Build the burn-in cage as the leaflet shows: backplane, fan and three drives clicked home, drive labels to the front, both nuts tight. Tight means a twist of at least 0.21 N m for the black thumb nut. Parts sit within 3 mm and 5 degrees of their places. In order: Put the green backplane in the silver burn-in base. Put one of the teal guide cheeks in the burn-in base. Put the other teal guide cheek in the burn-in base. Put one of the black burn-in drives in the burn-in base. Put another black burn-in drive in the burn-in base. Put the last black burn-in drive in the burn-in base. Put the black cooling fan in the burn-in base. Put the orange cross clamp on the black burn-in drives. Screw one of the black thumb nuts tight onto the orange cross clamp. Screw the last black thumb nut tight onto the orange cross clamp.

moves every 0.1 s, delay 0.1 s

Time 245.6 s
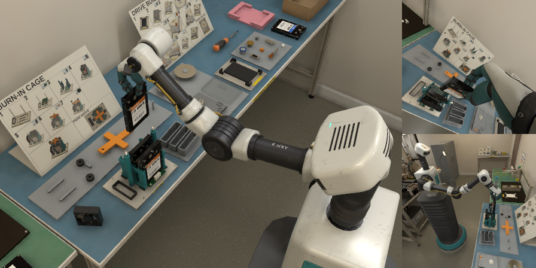C548 R442734499505600497418506556014t515531624i524560625m507561625r490542556l478542551e511725442

R491543493500501501500
R498547497
R501542498500501501500
R501531498501501501500
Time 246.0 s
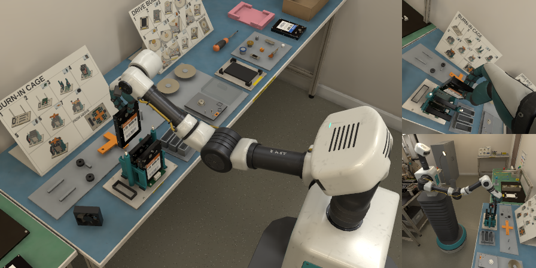C548 R438751497505600497418506557014t515531624i524560625m507561625r490542556l478542551e513736439

R501518498
R501507498
R501501498
R501499498
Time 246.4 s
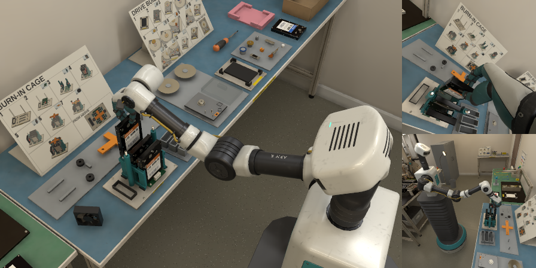C548 R438759497504600498419505558014t515531624i524560625m507561625r490542556l478542551e514739439

hold
hold
hold
hold
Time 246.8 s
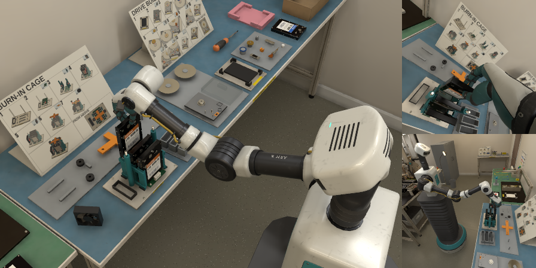C548 R438760497504600497419505558014t515531624i524560625m507561625r490542556l478542551e514739439

hold
R504497497501500502500
R508497496502501506500
R513498494504501510500t504528489m498486493r500501499
R516498492505501512500
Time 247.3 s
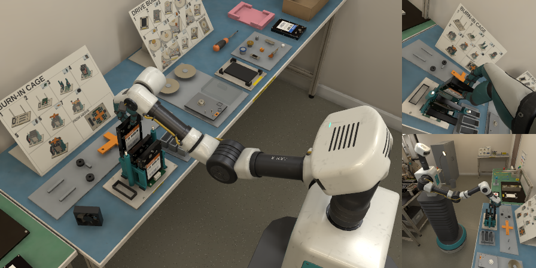C548 R439760496499600499419499559014t515531624i524560625m507561625r490542556l478542551e518747437

R516499491505501512500
R513499493504501510500
R508500495503501506500
R503500498
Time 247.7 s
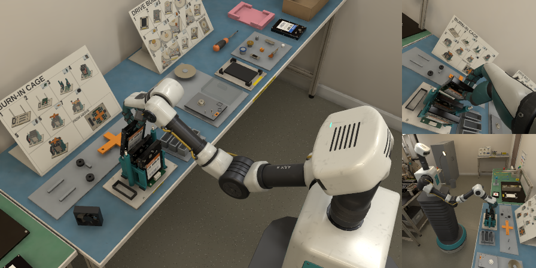C548 R445761494483598506421483559014t515531624i524561625m506561625r490543556l478542551e526758434

R501499500501500500500
R501499500502500498500
R500498497504500497500
R499498493505501497500
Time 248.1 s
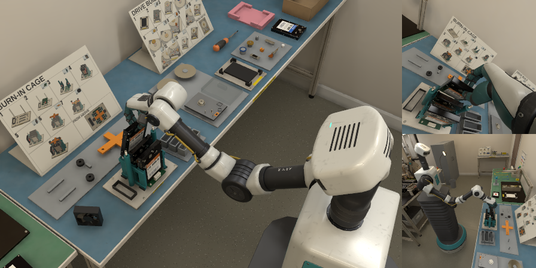C548 R445762494484598508421482559014t515531624i524561625m506561625r490543556l478542551e526758433

R500498492503501497500
R502498493500500497500
R500498498498500496500
R496498502496500494500
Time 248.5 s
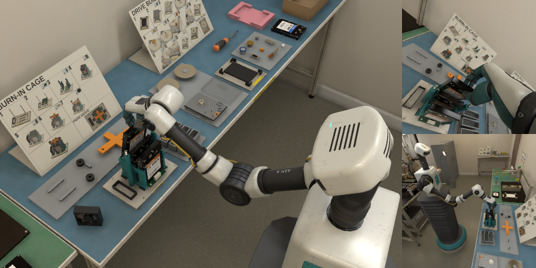C548 R445762492488599511421484559014t515531624i524560625m506561625r490543556l478542551e525758431

R489499507493500491500
R485500510491500489500
R485500511491500489500
R488498507493500492500
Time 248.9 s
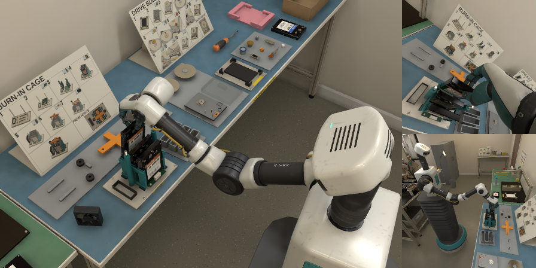C548 R441763496502600500420501560014t515531624i524560625m506561625r490543556l478542551e516744437

R495496502497501496500
hold
R501496498500500500500
hold
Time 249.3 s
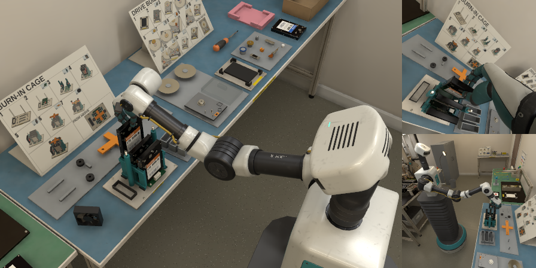C548 R438763497507600496420508560014t515531624i524560625m506561625r490543556l478542551e514739439

hold
hold
R501503498501500501500
R501512498502500502500
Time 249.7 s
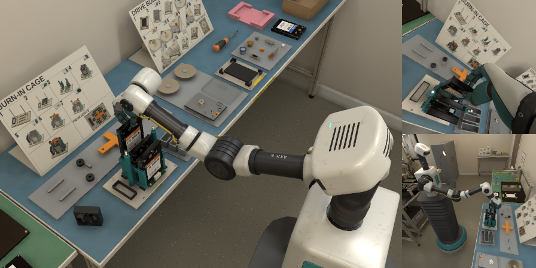C548 R438764497507600496420508560014t515531624i524560625m506561625r490543556l478542551e514739439

R502523498
R501529499
R501532499
R501529499
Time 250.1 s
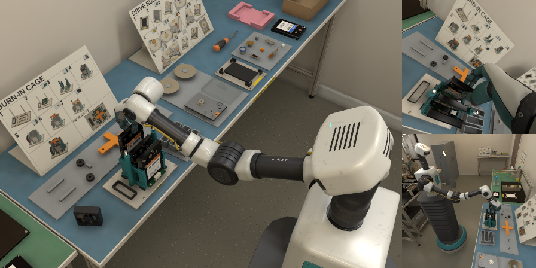C548 R438775497506600497420507560014t515531624i524560625m506561625r490543556l478542551e517745437

R501521498
R501512498
R501505498
R501502498
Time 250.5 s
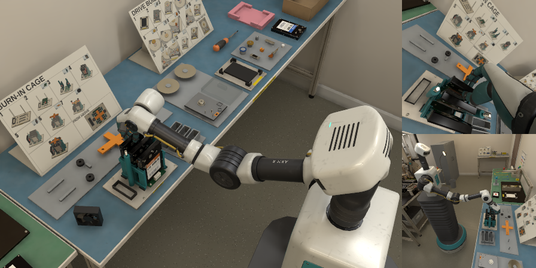C548 R438784497506600497420507560014t515531624i524560625m506561625r490543556l478542551e518747437

hold
hold
R501500499
R501502499
R502506499
